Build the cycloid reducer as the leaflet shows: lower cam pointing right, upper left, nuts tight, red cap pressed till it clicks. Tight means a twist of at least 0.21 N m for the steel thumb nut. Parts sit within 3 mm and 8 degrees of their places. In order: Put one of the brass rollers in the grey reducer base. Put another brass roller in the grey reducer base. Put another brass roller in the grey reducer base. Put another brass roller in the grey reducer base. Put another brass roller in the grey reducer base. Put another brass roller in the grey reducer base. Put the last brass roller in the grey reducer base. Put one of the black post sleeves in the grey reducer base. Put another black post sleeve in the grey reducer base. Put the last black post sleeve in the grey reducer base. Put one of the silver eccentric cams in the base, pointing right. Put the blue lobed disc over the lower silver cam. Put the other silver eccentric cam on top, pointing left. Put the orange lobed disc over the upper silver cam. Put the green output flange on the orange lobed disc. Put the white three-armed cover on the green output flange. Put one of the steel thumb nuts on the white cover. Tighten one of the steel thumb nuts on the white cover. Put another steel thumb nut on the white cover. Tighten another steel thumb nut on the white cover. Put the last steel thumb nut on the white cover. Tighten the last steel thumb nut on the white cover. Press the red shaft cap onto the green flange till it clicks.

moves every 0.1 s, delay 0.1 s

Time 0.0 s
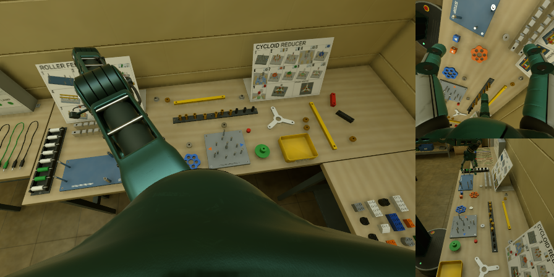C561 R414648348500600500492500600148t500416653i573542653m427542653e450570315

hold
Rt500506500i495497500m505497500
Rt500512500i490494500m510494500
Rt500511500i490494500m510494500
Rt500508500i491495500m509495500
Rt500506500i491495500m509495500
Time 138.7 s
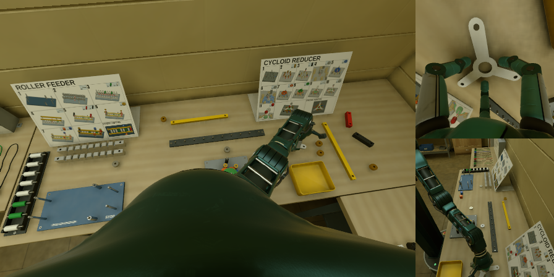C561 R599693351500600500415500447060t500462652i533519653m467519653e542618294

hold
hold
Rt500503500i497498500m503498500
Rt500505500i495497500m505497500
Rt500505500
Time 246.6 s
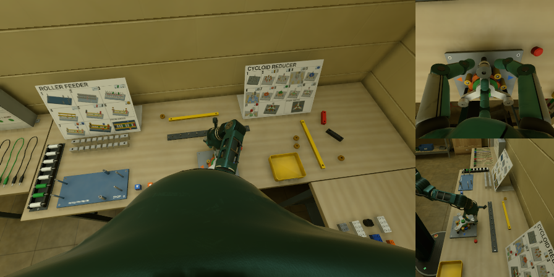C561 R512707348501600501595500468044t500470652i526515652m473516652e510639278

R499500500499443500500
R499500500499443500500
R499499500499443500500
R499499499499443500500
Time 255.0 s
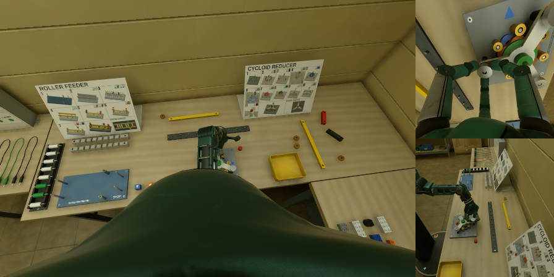C561 R512707348500600499449499414029t500477652i519511652m480511652e501643269

R501500500502486500500t500529484i466480474m534480474
R500499501i467481475
Ri468482476m532482476
R501499502500502501500
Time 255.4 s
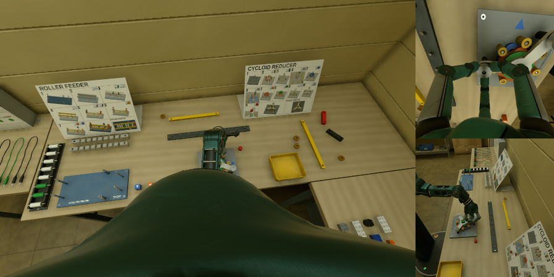C561 R512707348501600500468501405022t500480651i516509650m484509650e502644265

R500499501500517501500
R500499501499536501500
R500499501499549500500t500525486i471483479m529483479
R500499501500554500500t500521489i476486485m524486485
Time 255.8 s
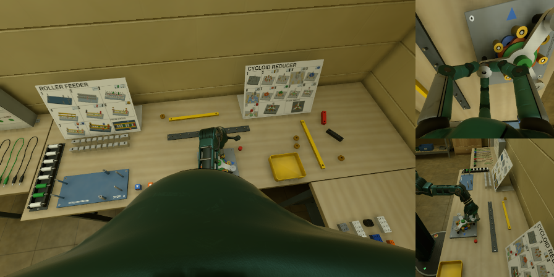C561 R512707348499600500438499421021t500480651i516509650m484509650e501643267

R500499501500557500500t500523487i473484481m527484481
R500499501500558500500t500526485i470482478m530482478
R501500501499558500500t500527484i469481476m532481476
R501499501499558500500m531481476
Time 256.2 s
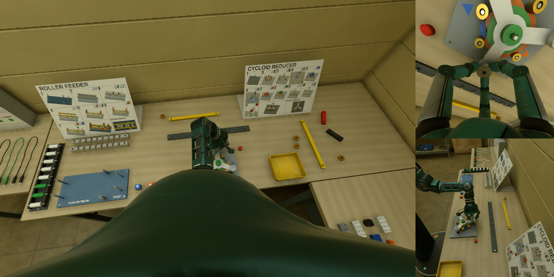C561 R512707348500600501400500492022t500480651i516509651m484509651e499639279

R501499500499558500500
R501499500499558501500
R501499500499557501500
R501499500499557501500
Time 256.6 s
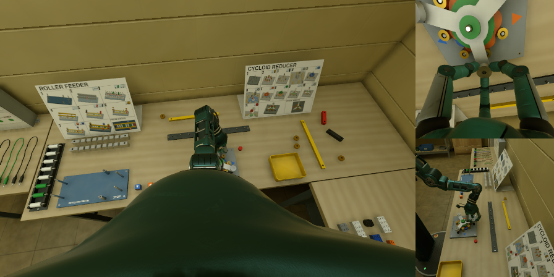C561 R512707348500600501427499568021t500480651i516509651m484509650e500630295

R501499500499558501500
R501499499499558501500
R500499499500558501500
R500499499500558501500
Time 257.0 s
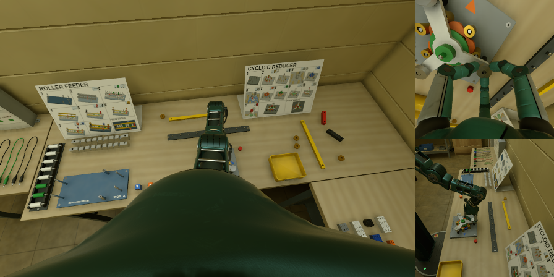C561 R512707348501600500501500600021t500480651i516509651m484509651e505621306

R500499499500558502500
R500499499500558502500
R500499499501558501500
R500499499501558501500
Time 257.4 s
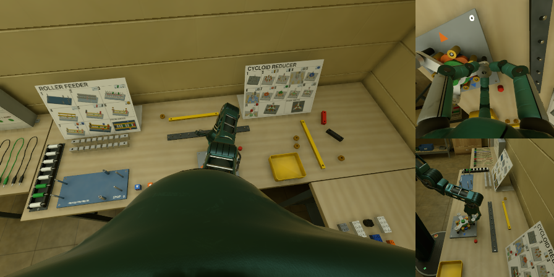C561 R512707348501600500575499566021t500480651i516509651m484509650e512625301

R500499499501558501500
R500499500501557501500i469481476m530481477
R499498500501557501500
R499498500501558501500i469481476m530481477
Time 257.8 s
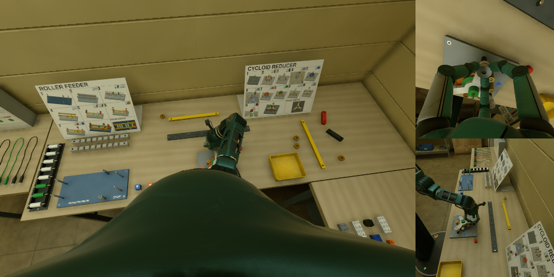C561 R512708348501600499599499489021t500480651i516509651m484509651e512635286

R499499500502558501500i469481476m531481476
R499498500502557500500i469481476m531481476
R499498500501555500500t500515493i483489490m517489490
R499499501500553500500t500501500i499500500m501500500
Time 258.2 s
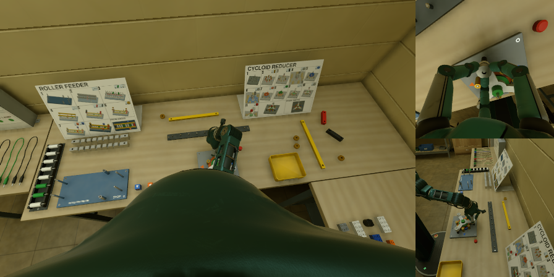C561 R512708348500600499558499419022t500480651i516509651m484509651e507642272

R499498501501539500500t500499500i501500500m499500500
R500499501501502500500t500498500i501500500m499500500
R500500500500468500500t500498499i501500499m500500499
R500500500500450500500t500498499i501501499m499501499
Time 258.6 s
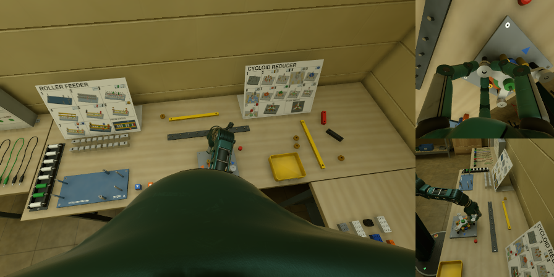C561 R512707348500600500532500405027t500478651i519511652m481511652e504643267

R500501500500444500500t500494500i506504500m494504500
R500500501500443500500t500493501i507504501m493504501
R500500500500442500500t500495501m494503501
R500500500499442501500t500498501
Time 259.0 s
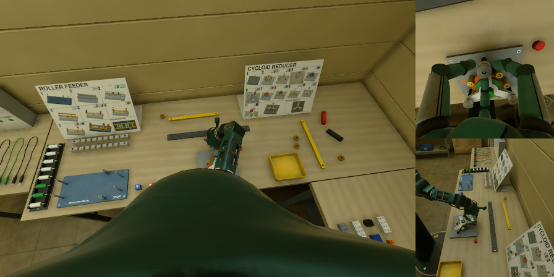C561 R512707348501600501590499457040t500471652i524514652m476514652e509640276

R500500500499443501500
R499499500499443500500
R499500499499443500500
R499500500499443500500
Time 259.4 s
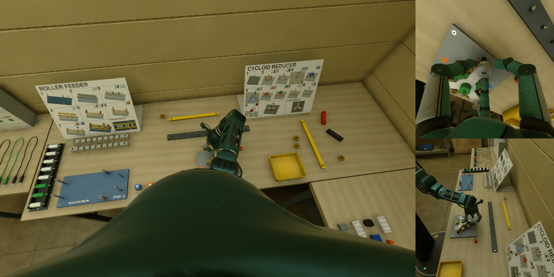C561 R512707348500600501592499539043t500470652i526515652m474515652e512632291

R500499500499443499500
R499499500499443499500
R499500499499443499500
R499500499500443500500
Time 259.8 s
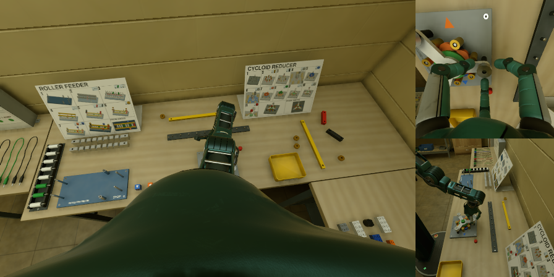C561 R512707348500600500533500594043t500470652i526515652m474515652e510622305

R499499500500443500500
R499500500500443499500
R500500500500443499500
R500501499500442499500
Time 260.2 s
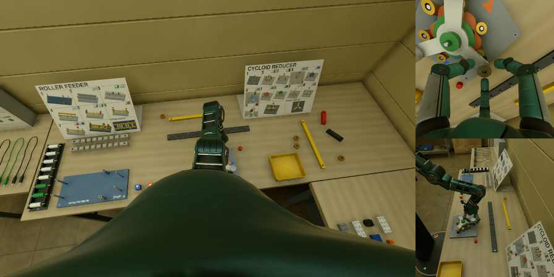C561 R512707348499600500452500588043t500470652i526515652m474515652e503623304

R499500500501443499500
R499500499501443500500
R500500499501443500500
R500501499501443499500
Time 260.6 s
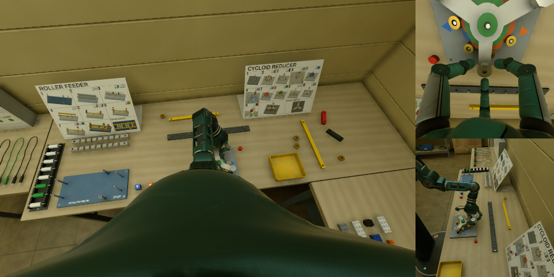C561 R512707348499600500403499523043t500470652i526515652m474515652e499634290

R500500499501443499500t500502500i499500500m501499500
R500500500501443500500t500507500i494497500m506497500
R500500500501443500500t500512500i491495500m509495500
R500501500501446500500t500507500i493496500m507496500
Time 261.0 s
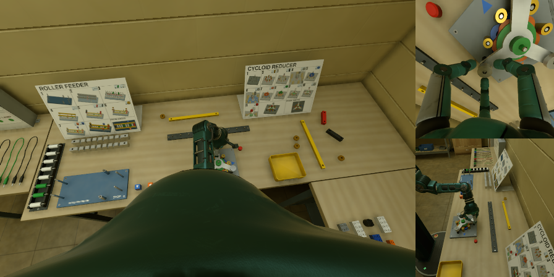C561 R512707348500600499418500443036t500475652i523513652m477513652e499641275

R500500500501449501500t500507498i491495497m509495497
R500500500501463501500t500516491i480489488m520488488
R500500501501482500500t500526484i470482477m531482477
Rt500523486i473484480m528484480
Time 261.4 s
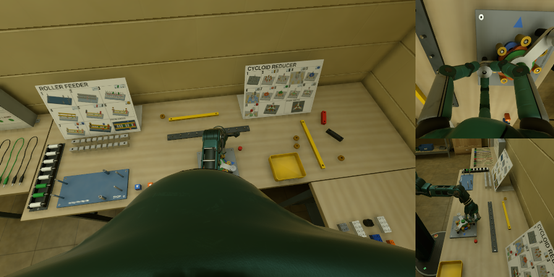C561 R512707348500600500466500406023t500480652i517510651m483510651e502643266

Rt500518490i479487486m522487486
R500498501501501501500t500522488i474485483m526485483
R500499501500513501500t500526485i471483478m530483478
R500499500500532500500t500527484i469482477m531482477
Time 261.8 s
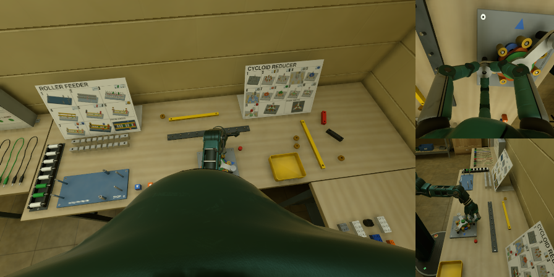C561 R512707348500600500466500406022t500480651i516509650m483510651e502644266

R500499500500547500500t500524486i473484480m528483480
R500499501500554500500t500527484i470482477m531482477
R500499501500556500500
R500499501499557500500i470482477
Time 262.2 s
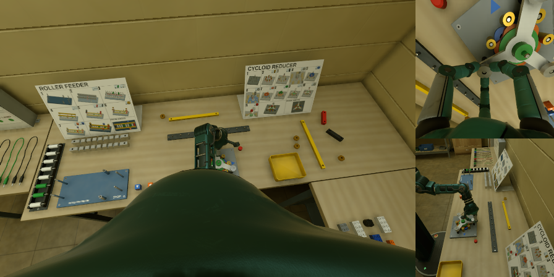C561 R512708348500600500414500448022t500480651i516509650m483510651e500642272

R500499501499557500500i470482477
R500499501499558500500
R500498501499558500500
R501498501499557501500
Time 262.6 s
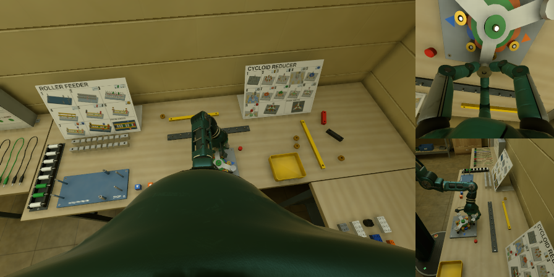C561 R512708348500600501404500529022t500480651i516509650m484509651e498636287

R501499500499557501500i470481477m530481477
R501498500499558501500i470481477m530481477
R501498500499558501500i471481477m530481477
R501498500500558501500i471481477m530481477
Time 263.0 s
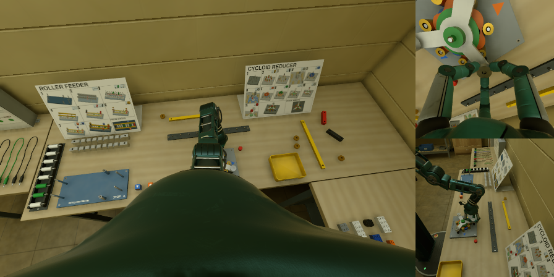C561 R512708348501600501457500590022t500480651i516509650m484509651e502626301

R501498500500558501500i471481478m530481477
R501498500500558501500i471481478m530481477
R501498500500558502500i471481478m530481477
R501498499500558502500i471481478m530481477
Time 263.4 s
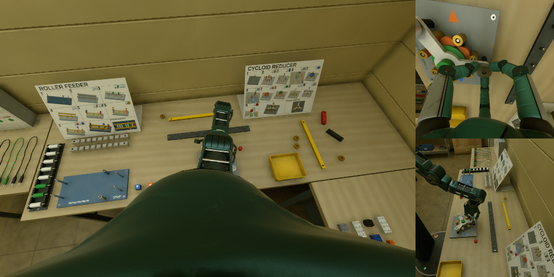C561 R512708348502600500538499592022t500480651i516509650m484509651e509621306

R500498499501558501500i471481478m530481477
R500498499501557501500i471481477m530481477
R500498499501557501500i471481478m530481477
R500498500501558501500i471480478m529481477
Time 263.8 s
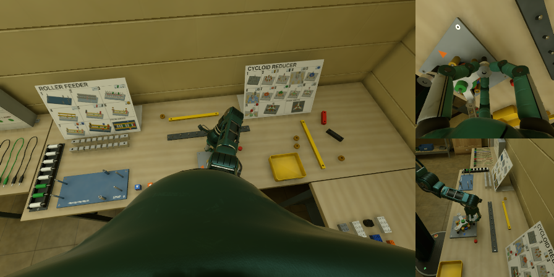C561 R512708348501600499594499534022t500480651i516509650m484509651e512630294

R500498500502558501500i471480478m529481477
R500498499502558501500i471480478m529480477
R500498499501558501500i471480478m530480477
R499498500501558500500i471480478m529480477
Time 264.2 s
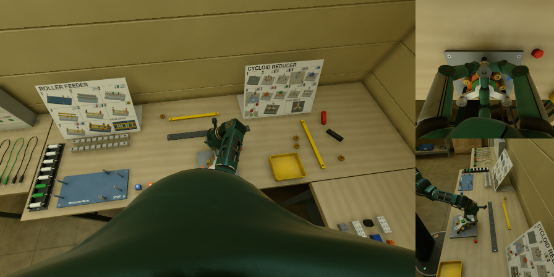C561 R512708348500600499588499452022t500480651i516509650m484509651e510639279

R499498500501556500500t500517491i482487488m519487488
R499498500502553500500t500503499i497498499m504497499
R499498500502544500500t500499500i501500500m499500500
R499498501501510500500t500499500i501501500
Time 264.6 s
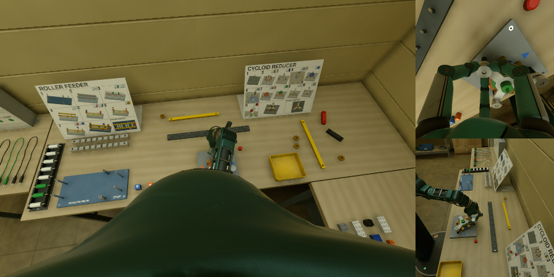C561 R512708348500600499528499404024t500479652i517510651m482510652e505643268

R500499501500474500500t500499499i501501499m499501499
R501500501500454500500t500498499i501501499m498501499
R500500500500447500500t500493500i505503500m494504500
R500500500500444500500t500492501i506504501m494504501
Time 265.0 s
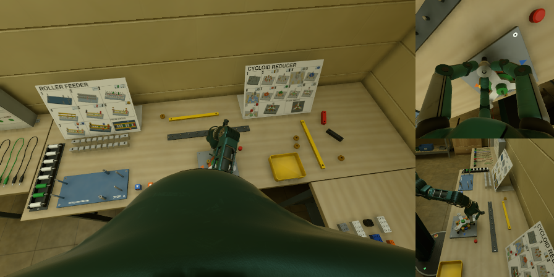C561 R512707348500600499561499421029t500476651i519511651m480511651e506642270

R500500500500444501500t500495501
R500500500500444501500i503502501m497502501
R500499501500444500500
R500500501500444500500
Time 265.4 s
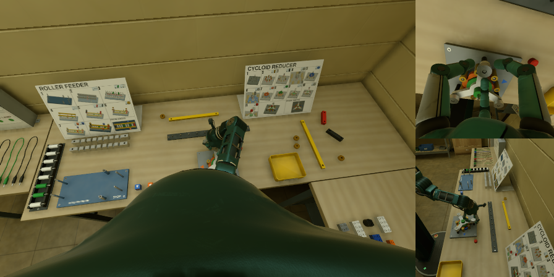C561 R512707348500600501600500491042t500470652i525514652m475515652e511637282

R500500500499444500500
R499500500499444500500
R499499500499445500500
R499499500499445499500
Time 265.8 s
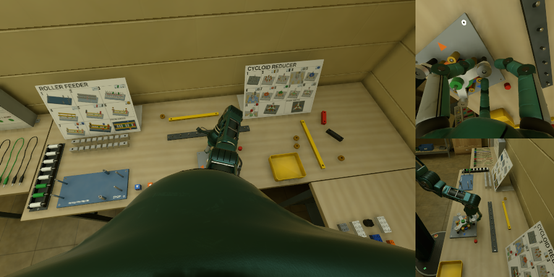C561 R512707348500600501575500567043t500470652i526515652m474515652e512628297

R499499500500444499500
R499500500500444500500
R500500500500444500500
R500499500500445499500
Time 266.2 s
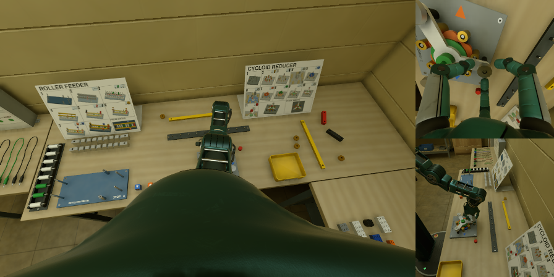C561 R512707348499600500503500600043t500470652i526515652m474515652e508621306

R499500499500445499500
R499500500500444499500
R499501499500444499500
R499501499501445499500
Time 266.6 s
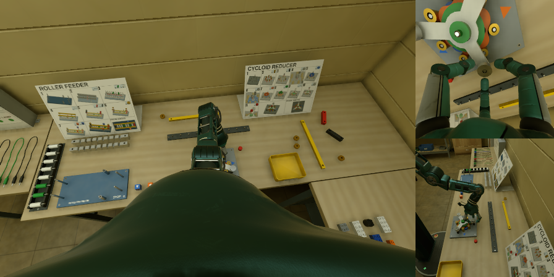C561 R512707348500600500429500570043t500470652i526515652m474515652e501627300

R500500500501445500500
R500500499500444500500
R500500499500444499500
R500500499501444500500t500504500i496498500m504498500
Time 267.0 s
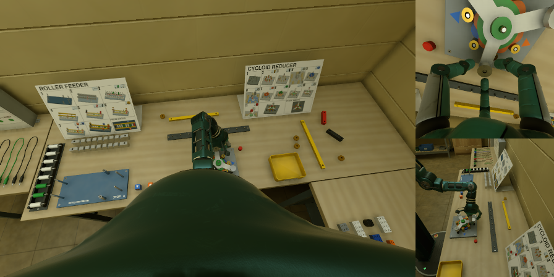C561 R512707348500600499400500497043t500470652i526515652m474515652e498636285

R500500500501444500500
R500501499501445500500t500504500
R500501499501447500500t500504500i496498500m504498500
R501500500501461500500t500504500i496498500
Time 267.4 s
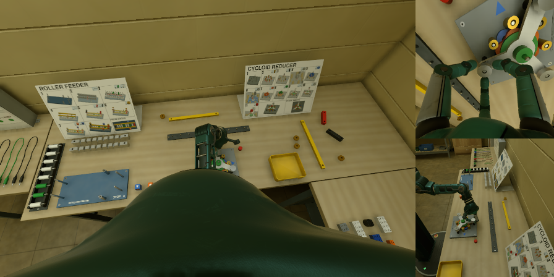C561 R512707348500600499434500425035t500474652i522513652m478513652e500642271

R501499501501482500500t500504500i496498500m504498500
R500500501501495501500t500504500i496498500m504498500
Rt500504500i496498500m504498500
Rt500504500i501500500m499500500
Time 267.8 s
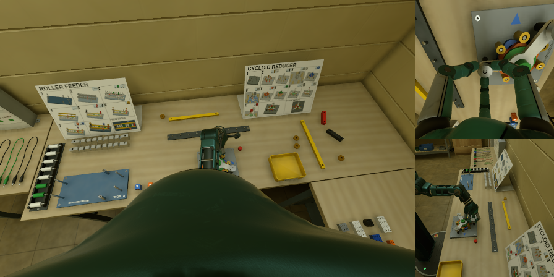C561 R512707348500600500455500410027t500479652i519511653m481511653e501643267

R499500500500501500500t500506497i491495495m509495495
R499501500499514500500t500517491i476486485m523487486
R499501499499534501500t500526484i465480474m534480475
R499500500500549501500t500528483i465480473m535480474
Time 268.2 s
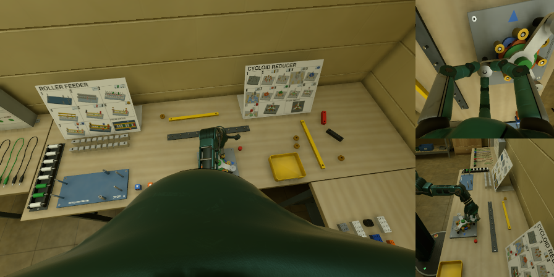C561 R512707348500600500443500418023t500481652i517510652m483510651e501643267

R499500500500554500500
R499500500500554499500
R499500501499554500500
R500500501499554500500
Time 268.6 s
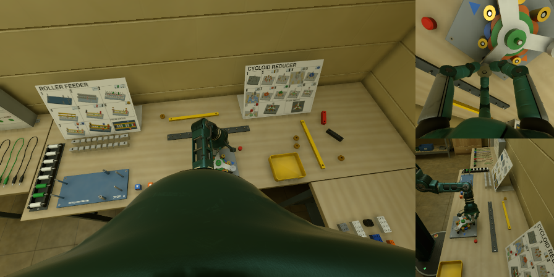C561 R512707348500600501402500480022t500481651i517510651m483510651e499640277

R500500501499554500500
R500499501499554500500
R500499501499554500500
R500499501499553500500
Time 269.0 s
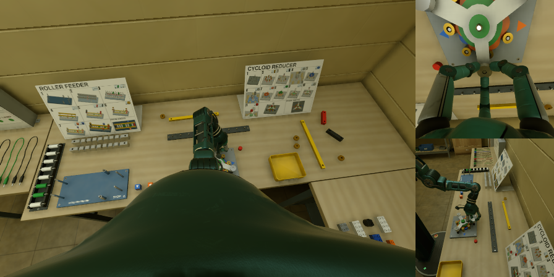C561 R512707348500600500416500555022t500481651i517510651m483510651e499632292

R500499501500554501500
R500499501500554501500
R501499501500554501500
R501499501499554501500
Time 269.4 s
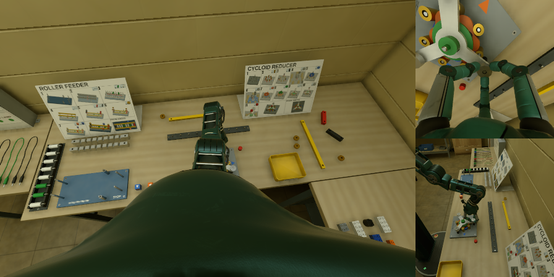C561 R512707348500600501478499598022t500481651i517510651m483510651e503623304

R501499500499554501500
R501499500500554501500
R501499500500554501500
R501499500500554501500
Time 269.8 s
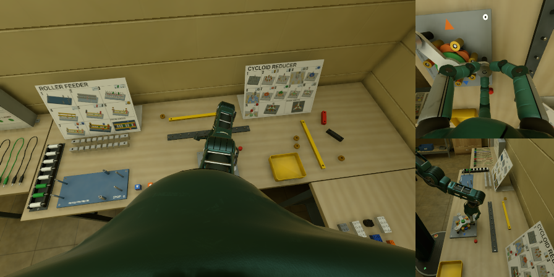C561 R512707348500600500553500585022t500481651i517510651m483510651e510622304

R501499500500554500500
R500499500501554500500
R500499500501554501500i467481475m532481475
R500499500501554501500
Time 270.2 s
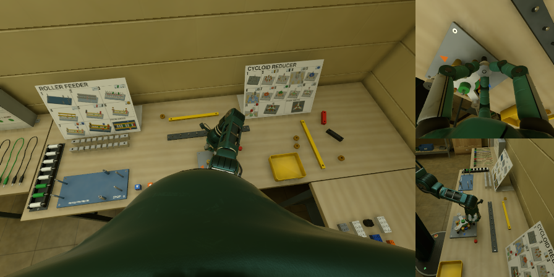C561 R512707348501600500597499523021t500480652i516509651m484509651e512631293

R499499500501554500500
R499499500501554500500
R499499501501555500500
R501500501500555500500t500529482i466480474m531481476
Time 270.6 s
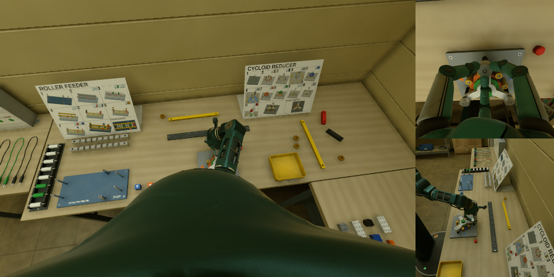C561 R512707348500600500586500448022t500481651i518510652m484509651e510639278

R501500499500554500500t500527483i466480473m533480474
R499500497500541500500t500525484i468481474m536479473
R498500497501520500500
Ri469482476m535479473
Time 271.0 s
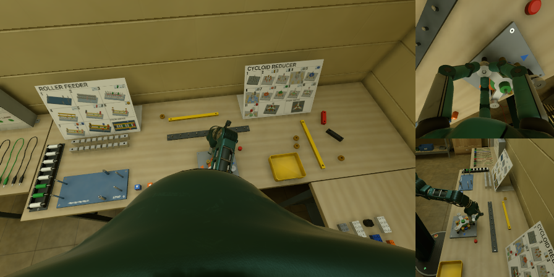C561 R512707348499600500538500407022t500480651i515509651m482510652e505643268

hold
R499500501500502500500t500529483m533480474
R499500501499511500500m533479474
R499500501499524500500m533479474
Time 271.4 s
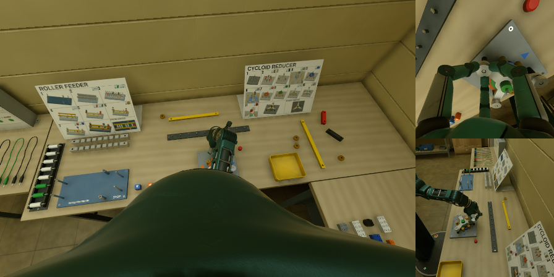C561 R512707348499600501535501406022t500480651i515509651m483510652e505643267

R499500501500524499500t500529483i469481476m533479474
R501501499500514499500i466479473m532480474
Rt500525485i464478473m531480475
Ri464478473m531480475
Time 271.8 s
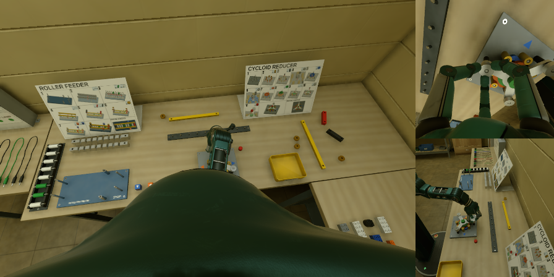C561 R512707348500600501511501401021t500483650i519511652m484509651e504644265

Rt500524486i465479475m530481477
Rt500512494i482489490m516490491
Rt500499500i499500500m501500500
Ri501500500m499500500
